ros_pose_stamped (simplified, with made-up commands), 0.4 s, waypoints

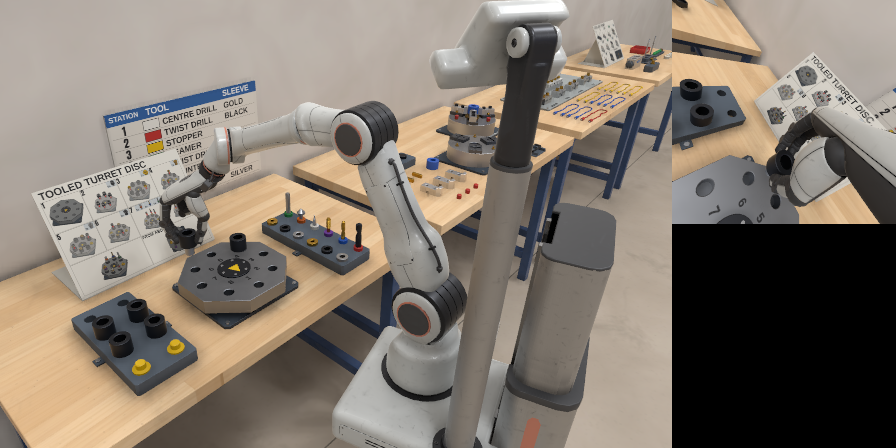R 737 -68 146, 0 0 -100, 97 25 0, 36, tips 21 38 176, 34 95 178, 9 96 178, -15 60 80, -31 60 72. Base. Camera -131 803 855, 39 -78 -50, -89 -45 1
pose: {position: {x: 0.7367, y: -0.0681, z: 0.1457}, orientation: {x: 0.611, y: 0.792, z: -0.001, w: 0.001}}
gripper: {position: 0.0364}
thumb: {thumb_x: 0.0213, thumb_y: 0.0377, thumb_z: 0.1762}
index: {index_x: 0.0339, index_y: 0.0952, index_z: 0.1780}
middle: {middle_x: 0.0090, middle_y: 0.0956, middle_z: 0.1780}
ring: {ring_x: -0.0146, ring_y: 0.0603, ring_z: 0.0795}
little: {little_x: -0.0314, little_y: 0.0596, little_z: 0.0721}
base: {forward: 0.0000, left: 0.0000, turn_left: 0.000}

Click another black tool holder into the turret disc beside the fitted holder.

pose: {position: {x: 0.7171, y: -0.1227, z: 0.1397}, orientation: {x: 0.612, y: 0.791, z: -0.006, w: 0.000}}
gripper: {position: 0.0218}
thumb: {thumb_x: 0.0255, thumb_y: 0.0803, thumb_z: 0.1602}
index: {index_x: 0.0308, index_y: 0.0732, index_z: 0.1709}
middle: {middle_x: 0.0083, middle_y: 0.0735, middle_z: 0.1695}
ring: {ring_x: -0.0149, ring_y: 0.0607, ring_z: 0.0791}
little: {little_x: -0.0304, little_y: 0.0586, little_z: 0.0727}
base: {forward: -0.0001, left: -0.0002, turn_left: 0.000}
